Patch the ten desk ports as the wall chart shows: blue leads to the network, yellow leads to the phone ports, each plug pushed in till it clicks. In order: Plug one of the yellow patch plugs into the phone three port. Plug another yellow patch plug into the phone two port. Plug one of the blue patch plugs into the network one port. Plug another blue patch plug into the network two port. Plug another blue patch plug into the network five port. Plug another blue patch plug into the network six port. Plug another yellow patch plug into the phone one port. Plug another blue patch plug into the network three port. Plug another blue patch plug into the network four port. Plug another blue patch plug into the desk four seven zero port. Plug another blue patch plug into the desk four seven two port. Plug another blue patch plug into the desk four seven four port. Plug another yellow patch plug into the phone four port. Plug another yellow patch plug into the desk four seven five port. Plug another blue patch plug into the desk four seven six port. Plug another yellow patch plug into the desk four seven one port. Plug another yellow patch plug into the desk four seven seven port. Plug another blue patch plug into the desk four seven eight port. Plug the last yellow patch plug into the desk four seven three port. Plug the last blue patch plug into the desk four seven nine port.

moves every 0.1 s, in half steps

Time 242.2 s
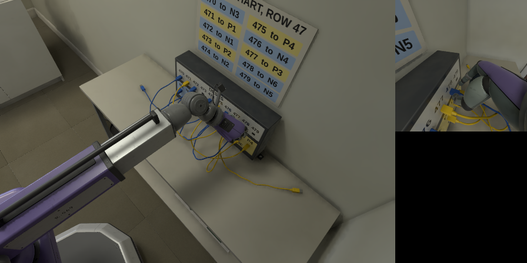C555 R548675378543577547571503429009t515528622i515567623m506536587r491532578l482532570e485641358

R518488430500514500500
R551516426498518499500
R571542427498522499500
R582556430498522499500
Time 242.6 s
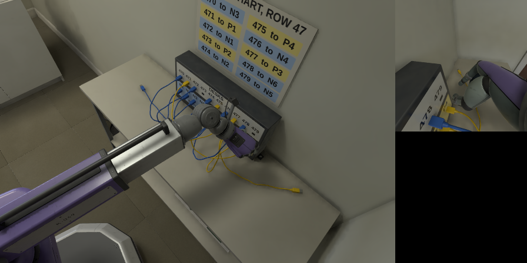C555 R560680363549577540560503420009t515528622i515567623m506536587r491532578l482532570e493643350

R584562429498524499500
R584562426498524499500
R582562425498524499500
R583562428498524499500
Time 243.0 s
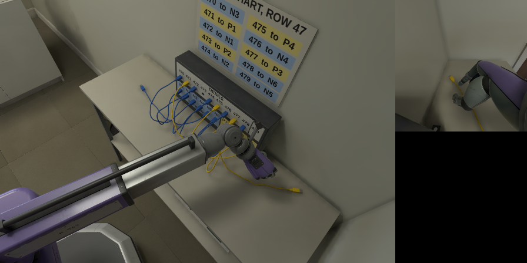C555 R578693348555577530546502411009t515528622i515567623m506536587r491532578l482532570e510655345

R583560431497522498500
R583556431499522497500
R579554430499522497500
R560542447498518499500
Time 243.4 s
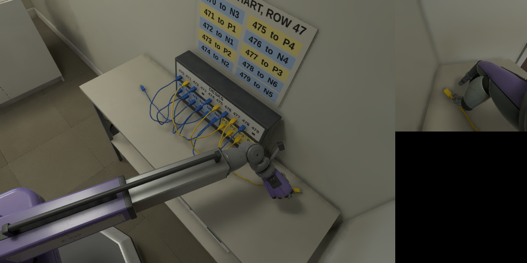C555 R595705334560577521533500405009t515528622i515567623m506536587r491532578l482532570e528666339

R542530463498512499500
R521514480
hold
hold
hold
